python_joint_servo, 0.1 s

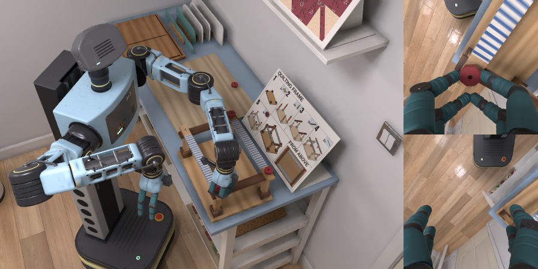R joints -12 125 35 123 128 -87 -44, 360 -252 1137, 0 0 -100, 0 100 0, 112, tips 19 -66 131, 19 66 131, -19 66 131, -19 -66 131. L joints 92 -7 -86 52 89 -93 -45, 521 -74 1006, 0 0 -100, 24 97 0, 24, tips 19 19 131, 19 -21 131, -19 -6 127, -19 6 127. Torso joints 711. Base. Camera 732 -858 2259, -23 61 -76, 93 36 1
right.servo_j([-0.210, 2.174, 0.603, 2.138, 2.242, -1.512, -0.775])
right.gripper.move(0.112)
right.move_thumb(0.019, -0.066, 0.131)
right.move_index(0.019, 0.066, 0.131)
right.move_middle(-0.019, 0.066, 0.131)
right.move_ring(-0.019, -0.066, 0.131)
left.servo_j([1.602, -0.127, -1.509, 0.902, 1.561, -1.630, -0.782])
left.gripper.move(0.024)
left.move_thumb(0.019, 0.019, 0.131)
left.move_index(0.019, -0.021, 0.131)
left.move_middle(-0.019, -0.006, 0.127)
left.move_ring(-0.019, 0.006, 0.127)
torso.move(0.711)
base.move(0.000, 0.000, 0.000)

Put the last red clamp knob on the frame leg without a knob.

right.servo_j([-0.207, 2.175, 0.605, 2.136, 2.246, -1.516, -0.776])
left.servo_j([1.609, -0.151, -1.512, 0.905, 1.562, -1.632, -1.400])
left.gripper.move(0.008)
left.move_thumb(0.019, 0.005, 0.126)
left.move_index(0.020, 0.000, 0.123)
left.move_middle(-0.019, 0.000, 0.124)
left.move_ring(-0.019, 0.000, 0.124)
torso.move(0.709)
